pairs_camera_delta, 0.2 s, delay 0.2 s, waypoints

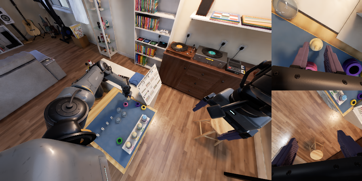R 253 105 311, 0 58 81, -42 -74 53, 94. L -87 70 1063, 4 44 90, 97 20 -14, 38. Base. Camera 1738, 0 -58 -81

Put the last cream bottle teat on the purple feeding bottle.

L: position x=-1 y=+6 z=+9 rotation rx=+0.1 ry=+0.0 rz=+0.0 | base forward=+0 left=+0 turn_left=+0.0
